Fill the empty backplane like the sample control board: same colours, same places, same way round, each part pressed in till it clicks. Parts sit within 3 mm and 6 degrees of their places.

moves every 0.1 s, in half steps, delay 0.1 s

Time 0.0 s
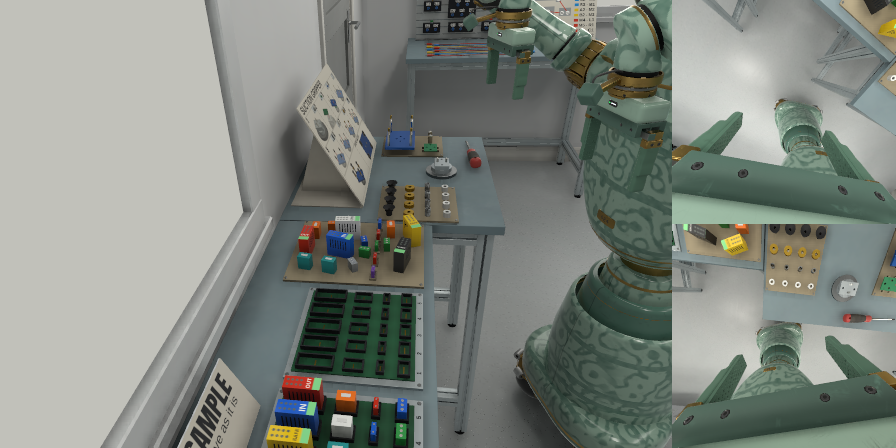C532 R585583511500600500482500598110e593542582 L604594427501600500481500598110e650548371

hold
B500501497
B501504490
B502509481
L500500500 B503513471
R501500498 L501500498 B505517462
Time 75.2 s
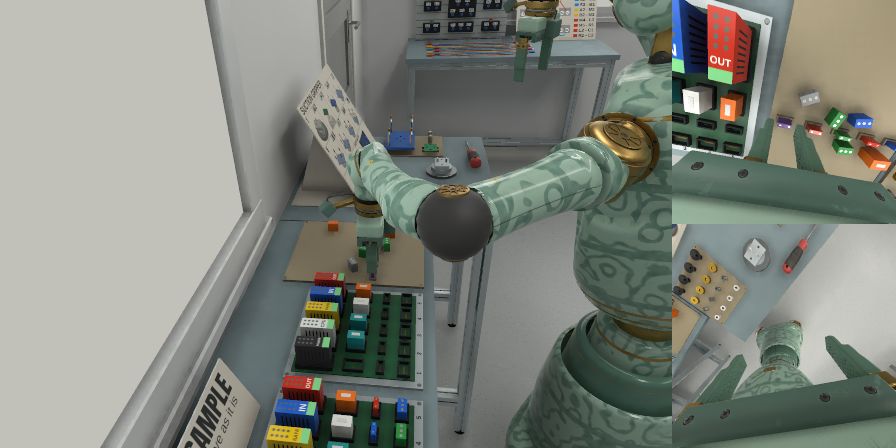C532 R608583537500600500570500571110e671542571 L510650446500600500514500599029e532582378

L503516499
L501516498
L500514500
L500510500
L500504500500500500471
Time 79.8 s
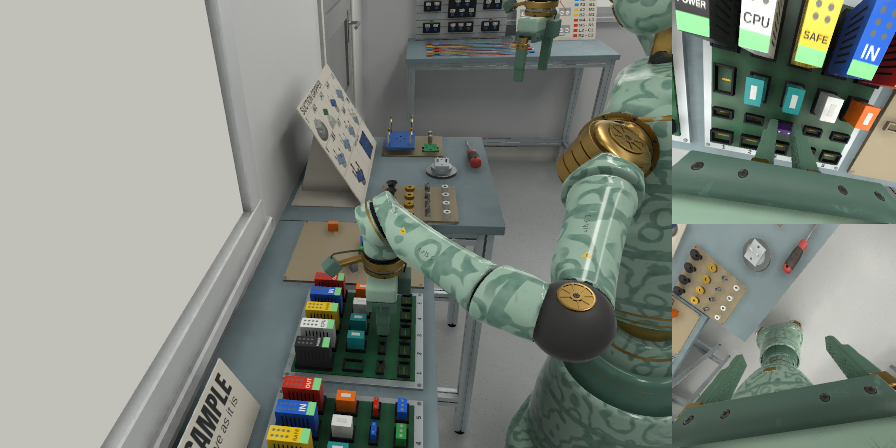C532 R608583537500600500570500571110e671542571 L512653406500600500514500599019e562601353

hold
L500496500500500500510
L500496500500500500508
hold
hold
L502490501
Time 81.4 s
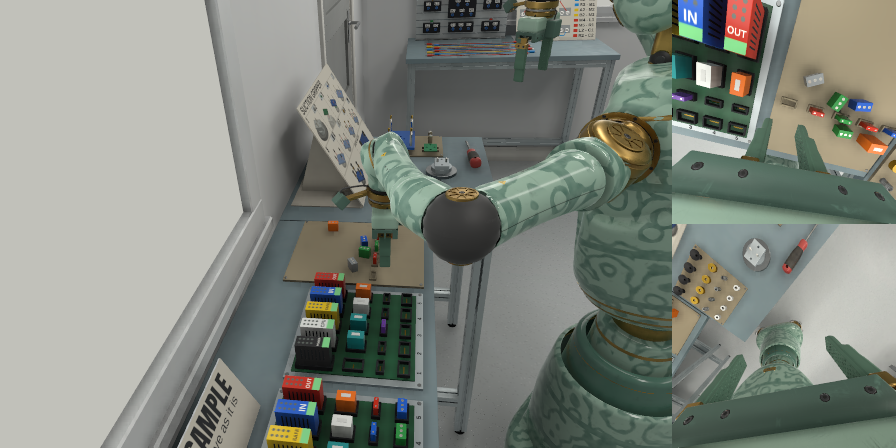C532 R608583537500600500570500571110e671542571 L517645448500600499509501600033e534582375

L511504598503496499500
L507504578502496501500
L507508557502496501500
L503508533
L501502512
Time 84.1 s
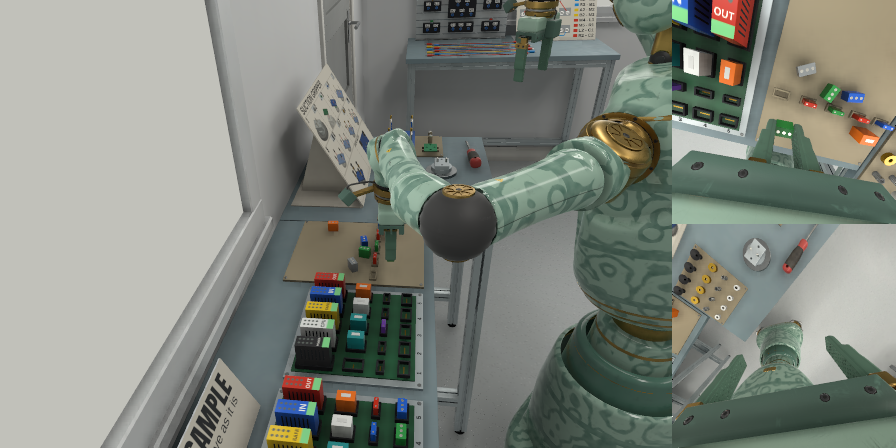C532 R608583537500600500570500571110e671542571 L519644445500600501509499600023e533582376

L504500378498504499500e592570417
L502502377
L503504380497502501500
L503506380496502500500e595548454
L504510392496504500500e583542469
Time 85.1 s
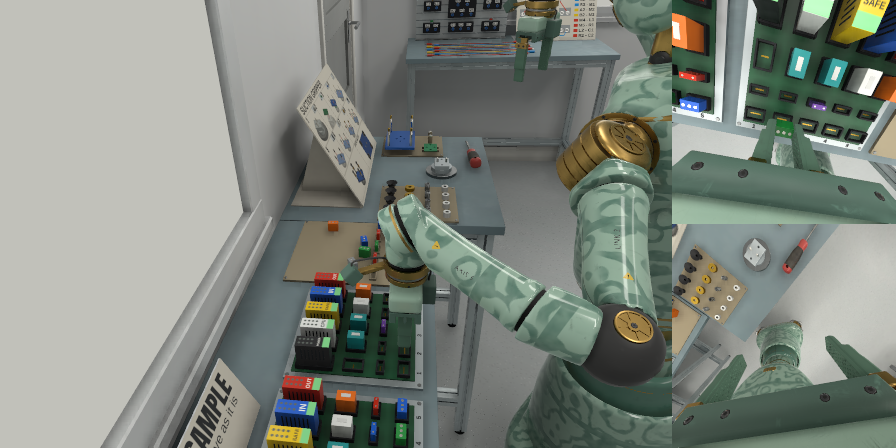C532 R608583537500600500570500571110e671542571 L520649395500600500514500599023e575608349

L501500498
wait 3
L500504500
L500510500500502500500
L500512500500506500500
L500510500500508500500
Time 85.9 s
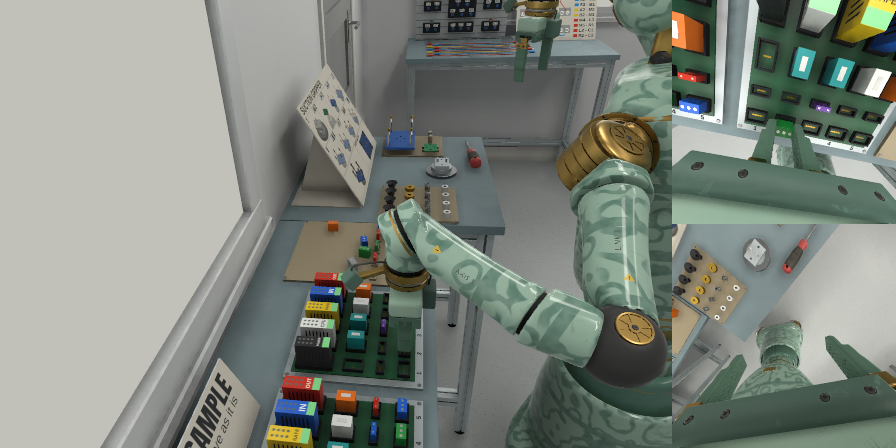C532 R608583537500600500570500571110e671542571 L520650394500600500514500599023e576609349

L500506500500496500500e501508503
L500504500500486500500e502506501
L500504500502492501500
L500504500499504502500
L500514500
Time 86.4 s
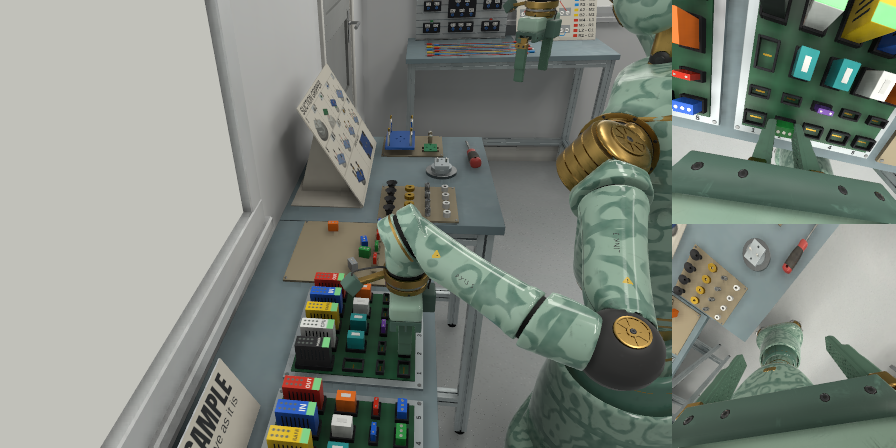C532 R608583537500600500570500571110e671542571 L520652394500600500512500599023e576611350

L500522500500502500500
L500520500
hold
hold
hold
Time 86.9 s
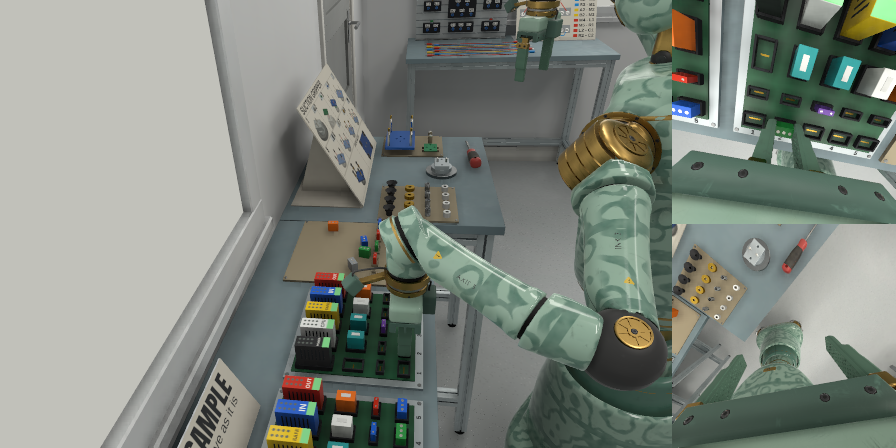C532 R609583537500600500570500571110e671542571 L520653394500600500514500599023e576611350

L500508500
L500498500e503502499
L500494500e502504501
hold
hold
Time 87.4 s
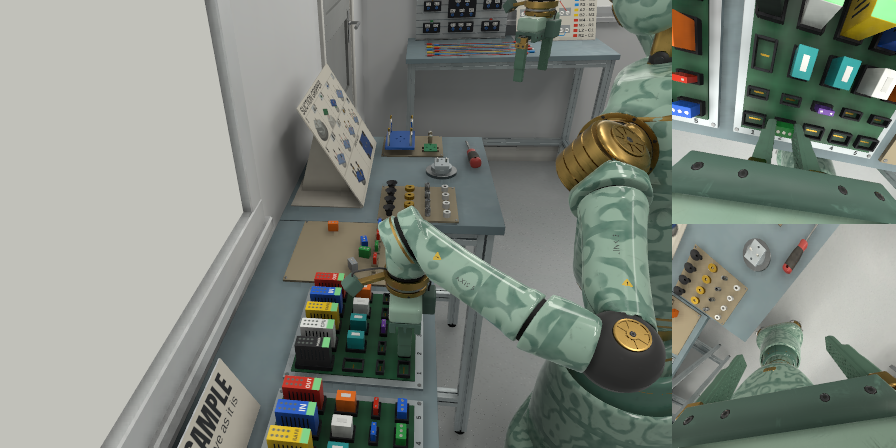C532 R608583537500600500570500571110e671542571 L520653394500600500514500599023e576611350

hold
L500494500499500502510
L500494500499500502508
L500494500500500500500
hold
L502498501
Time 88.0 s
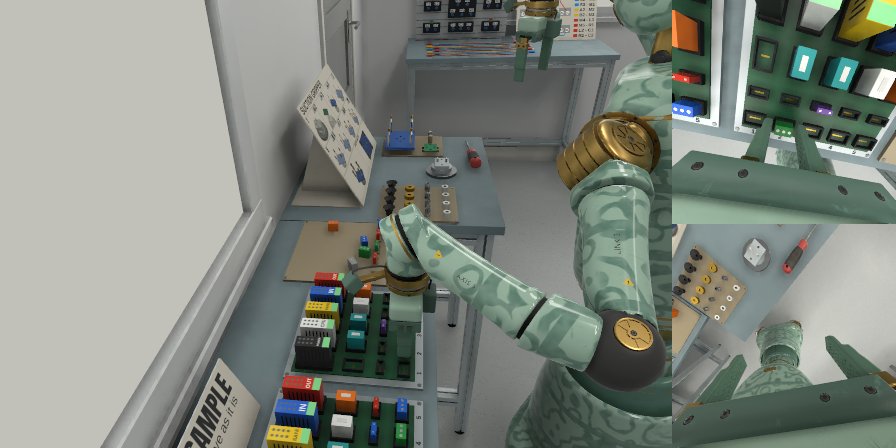C532 R608583537500600500570500571110e671541571 L520652394499600500514500599033e576611350

L501480503
L500462509
L498466544e460470504
L495478580e434468516
L494488600e416460529
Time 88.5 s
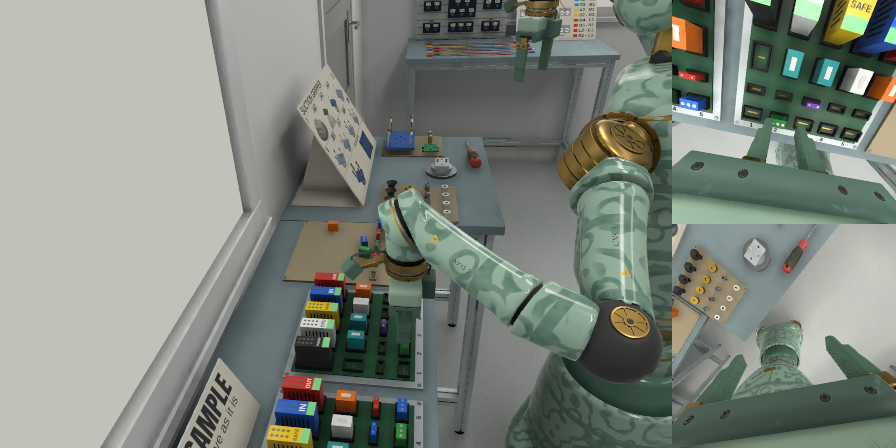C532 R609583537500600500570500571110e671542571 L520647399499600500514500599031e572606350

L495492610e408456539
L495496614e406452548
L493498615
L492498613
L494498614
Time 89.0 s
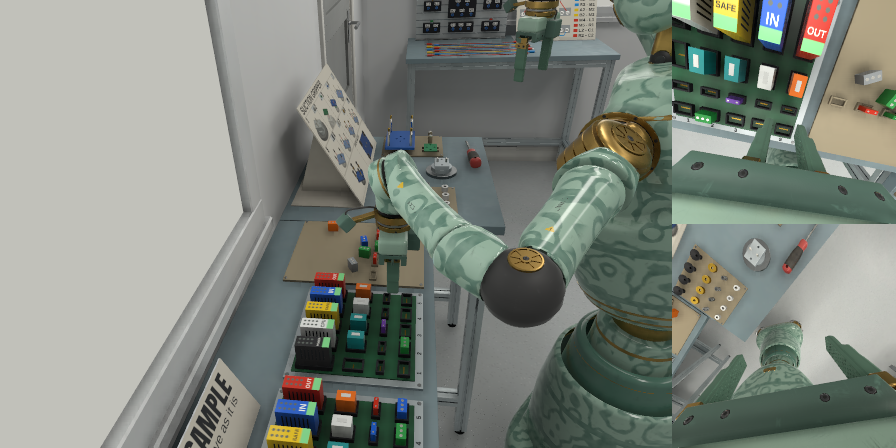C532 R608583537500600500570500571110e671542571 L518645425500600499514501599031e546592362

L494500614
L495500612
L494500614e448464606
L493500611e457474606
L494502600
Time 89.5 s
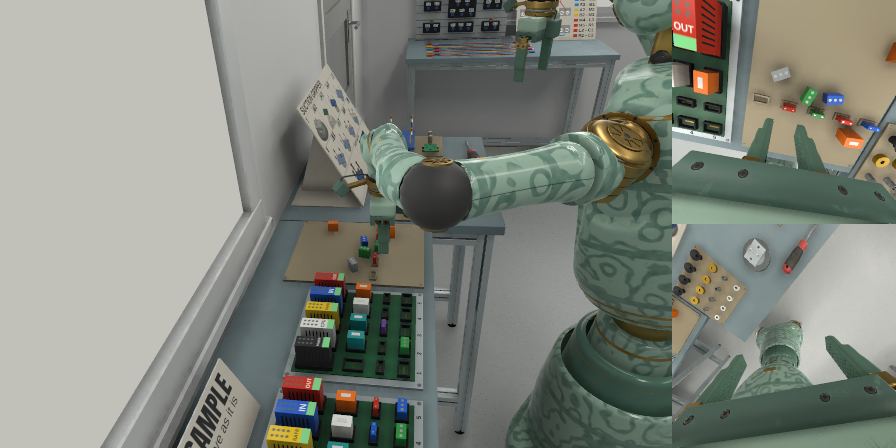C532 R608583537500600500570500571110e671541571 L516646459500600498514502599031e526576389

L494502582
L496506561
L497508541
L498504521
hold
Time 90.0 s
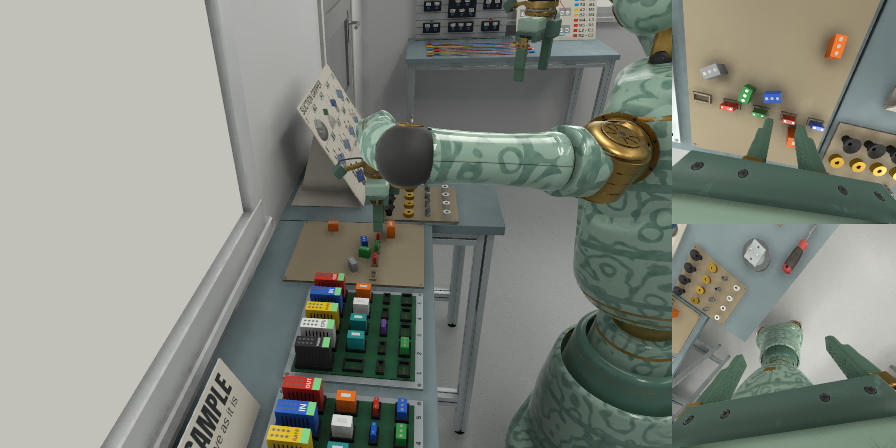C532 R608583537500600500570500571110e671542571 L515647479500600499514501599031e521573410

hold
hold
hold
L500514500
L500528500
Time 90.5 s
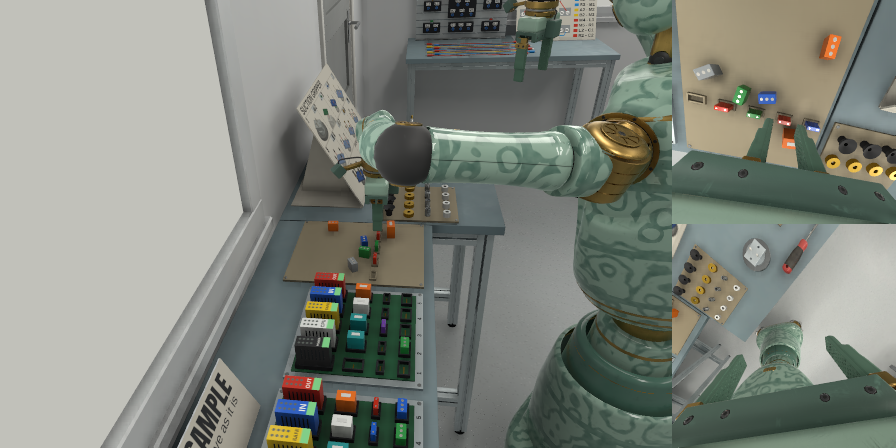C532 R608583537500600500570500571110e671542571 L515647480500600499514501599031e521573410

L501530498
L501524498
L501514498
L500506500500500500469
hold
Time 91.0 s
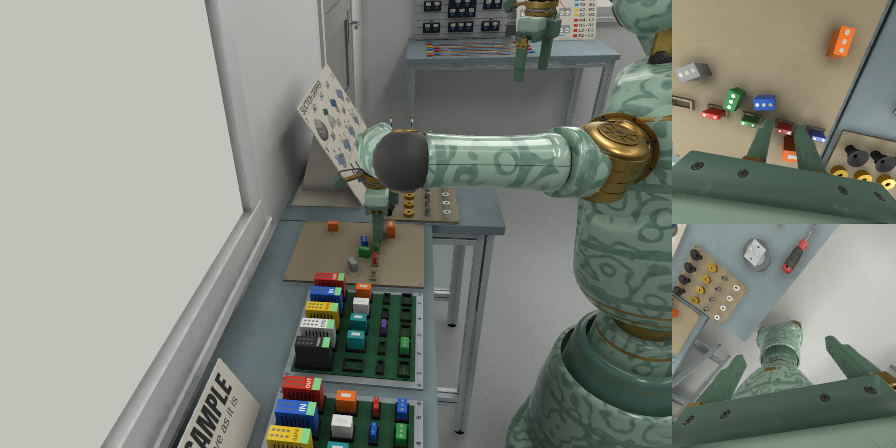C532 R608583537500600500570500571110e671542571 L515654480500600499514501599031e520576411

hold
hold
L501494498
L501474498
L500450496
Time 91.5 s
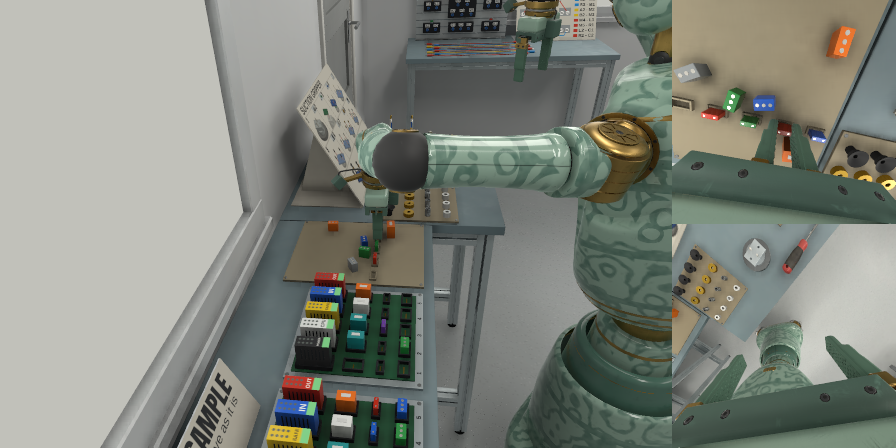C532 R608583537500600500570500571110e671542571 L515653480500600499514501599019e520576411

L500434478
L500432453
L496454415
L495480387
L495494374
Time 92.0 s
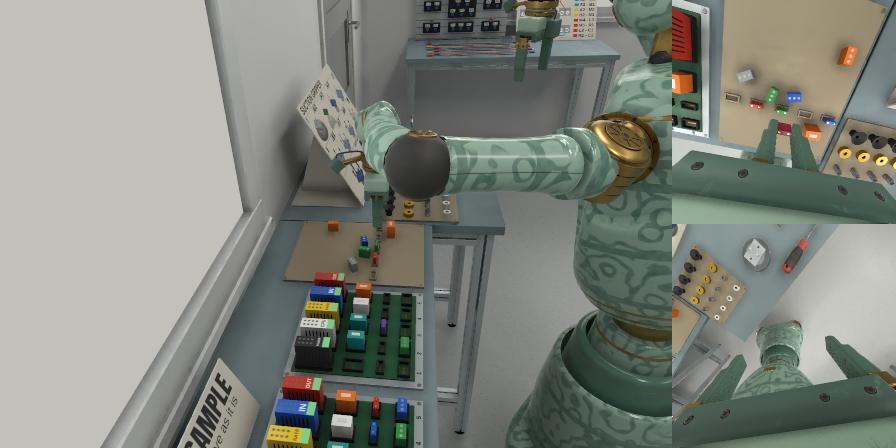C532 R608583537500600500570500571110e671542571 L514639466499600500514500599019e523572398

L495498374
L493500373498500499500
L493500373
L495502374
L495502374e583568430
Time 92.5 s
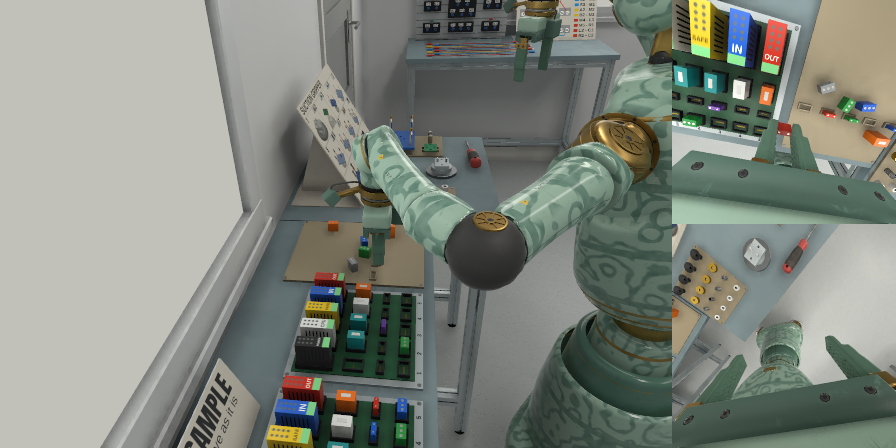C532 R608583537500600500570500571110e671542571 L512638433500600501514499599019e540587368

L495508374e582568445
L493516377
L496528390
L496538411e557544482
L498542443
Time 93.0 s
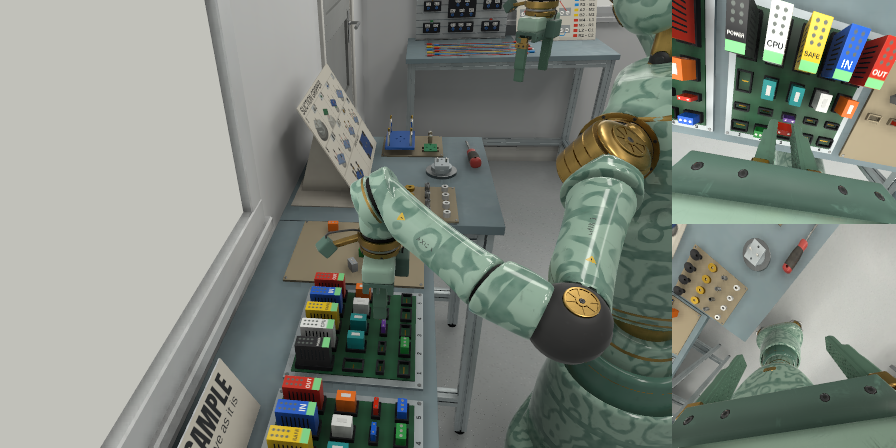C532 R608583537500600500570500571110e671542571 L511643401500600501514499599019e561603353

L500538473
L501524489
hold
L501500498
hold
hold
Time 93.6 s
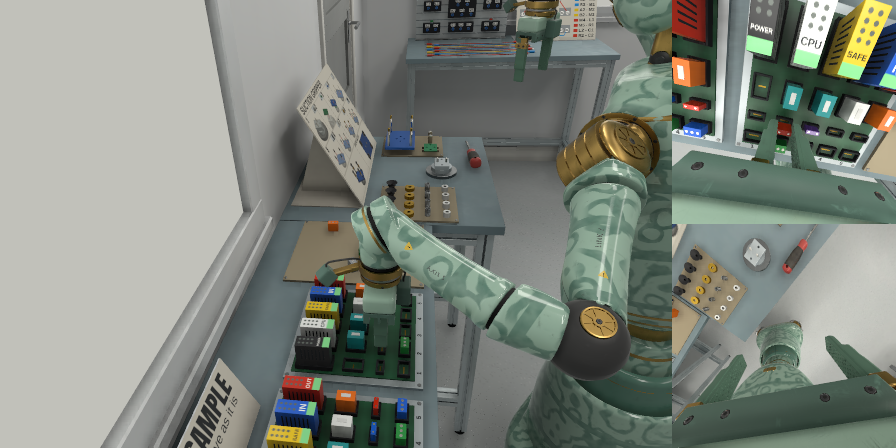C532 R608583537500600500570500571110e671542571 L510649396500600500514500599019e567609352

L500506500
L501510498500502500500
L501512498500506500500
L502510501500508500500
L502506501500496500500e501508503
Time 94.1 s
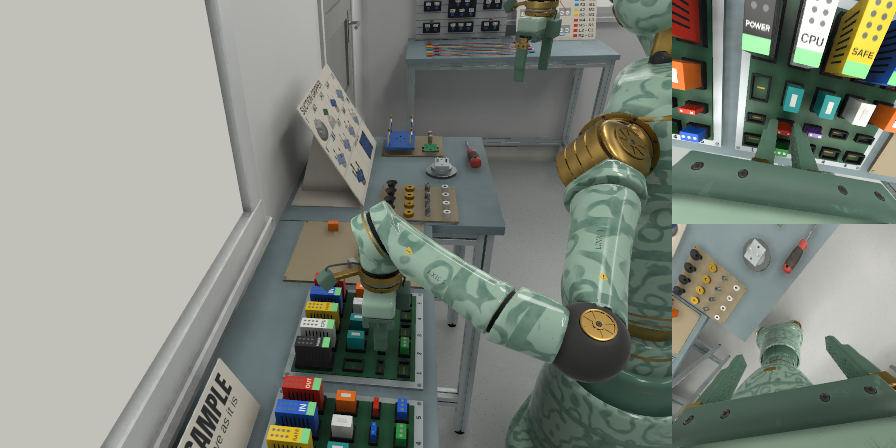C532 R608583537500600500570500571110e671542571 L510651396500600500517500599019e568610353

L501504498500484500500e502506501
L501504498500490500500
L501506498500504500500
L501514498
L500520500
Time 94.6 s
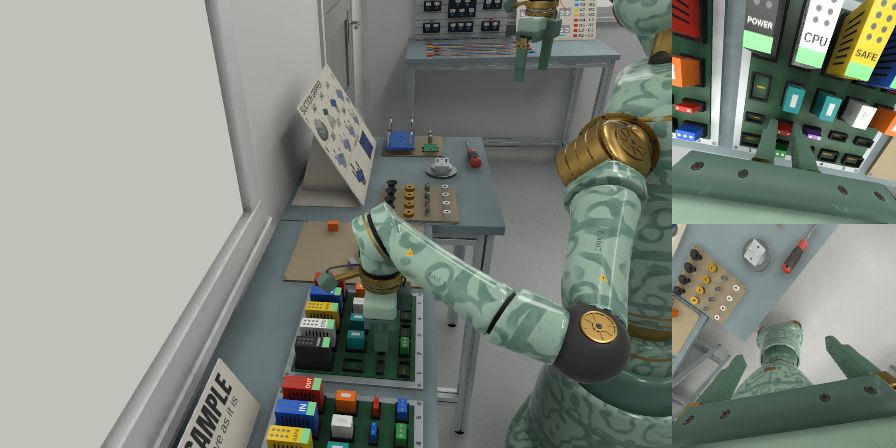C532 R609583537500600500570500571110e671542571 L510652396500600500514500599019e568611353

L500520500
hold
hold
L501504498
L500498500500500500500
L500496500
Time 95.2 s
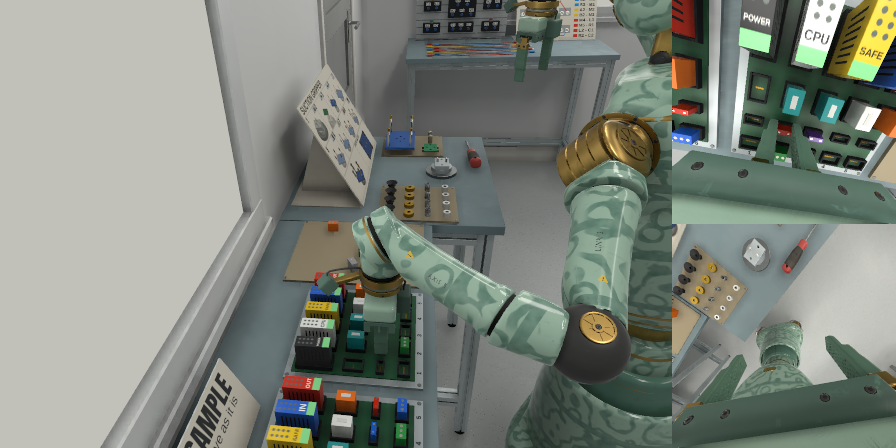C532 R609583537500600500570500571110e671542571 L510653396500600500514500599019e568611353

hold
hold
L500496500500500500510
L500496500500500500508
hold
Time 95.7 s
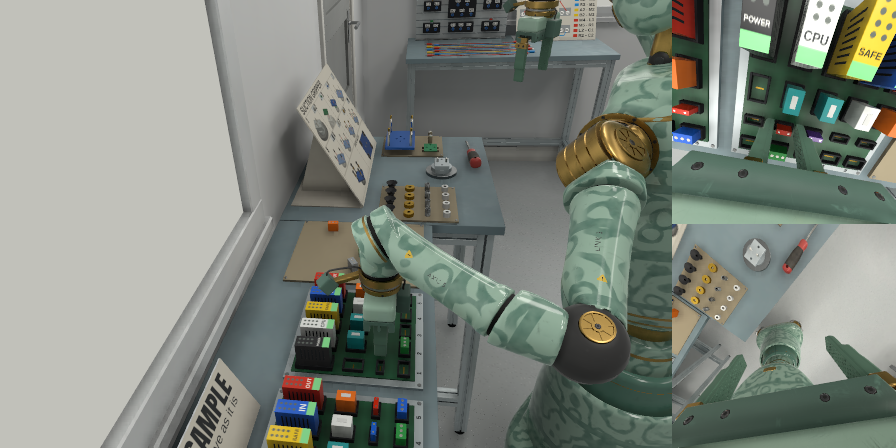C532 R608583537500600500570500571110e671542571 L510653396500600500514500599028e568611353

hold
L500496500
L500478500500504500500e496494500
L499456506500510500500e490482497
L495442536500524500500e463466506
L488444568500538500496e439456518
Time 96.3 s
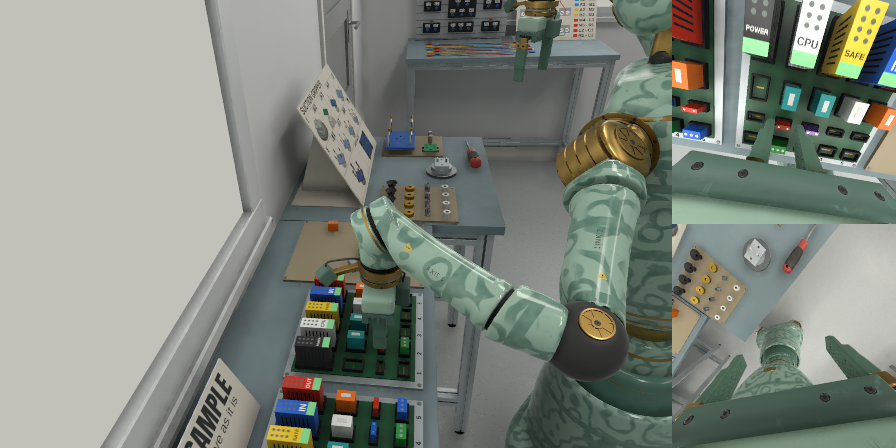C532 R608583537500600500570500571110e671542571 L510648396500600500518500598027e567609353

L480458596500544500500e420448533
L479476611500544500500e415442544
L478488617500546500500e415430553
L477496619500546500500e417420565
L478506617503544499500e425424576
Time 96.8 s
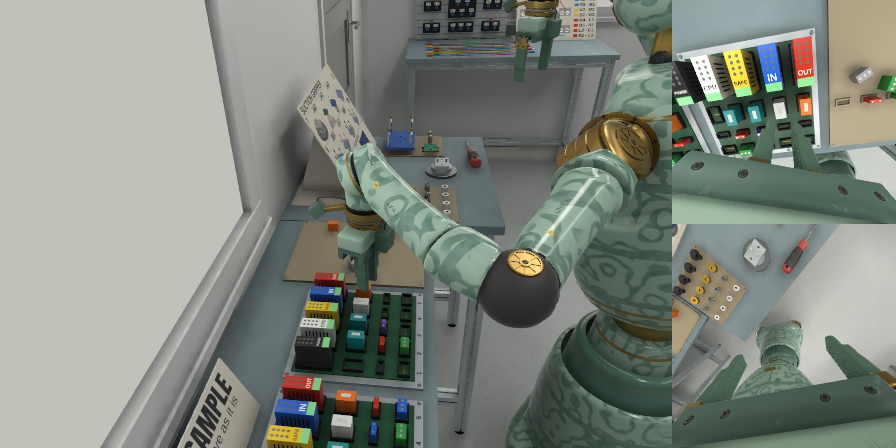C532 R608583537500600500570500571110e671542571 L505639422500600499555501584023e546593363

L478514614503546499500e434434585
Re499504502 L481526598502546501500e447458581
L485538578504544502500
L491540549504542502500
L495536522502538501500
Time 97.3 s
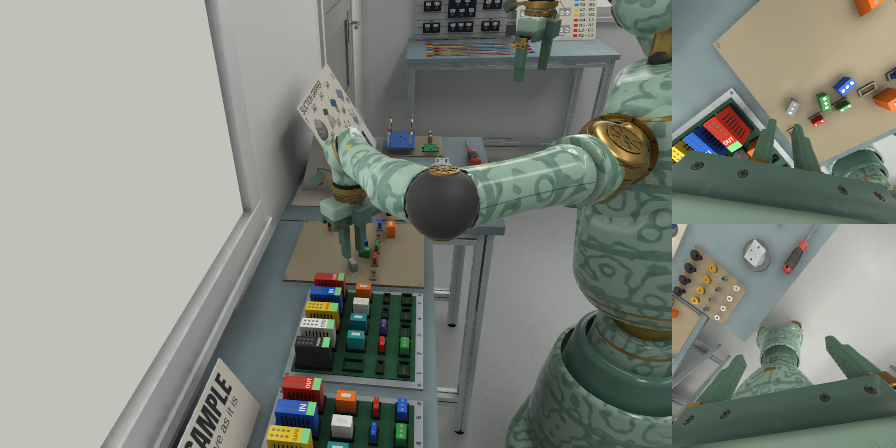C532 R608583537500600500570500571110e671542572 L500645450501600499585500553023e528578385

L498522508502524501500
hold
hold
hold
hold
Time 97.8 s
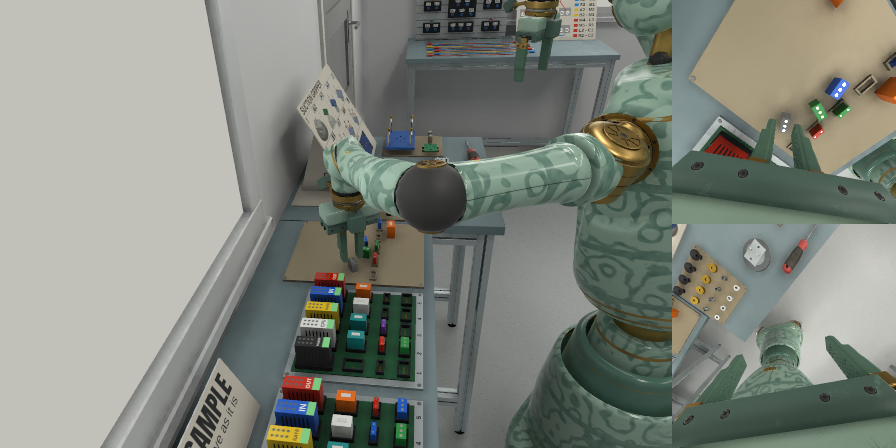C532 R608583537500600500570500571110e671542572 L500650453500600499593500537023e527578388

L501510498500498500500
L501518498500496500500
L500518500
L500514500
L501510498
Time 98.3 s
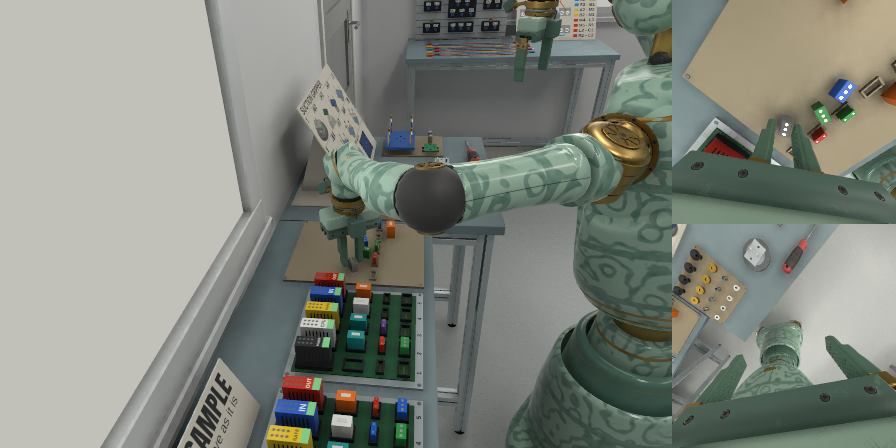C532 R608583537500600500570500571110e671542572 L499653453500600500592500538023e526579388

L501504498502500501477
hold
hold
hold
L502496501
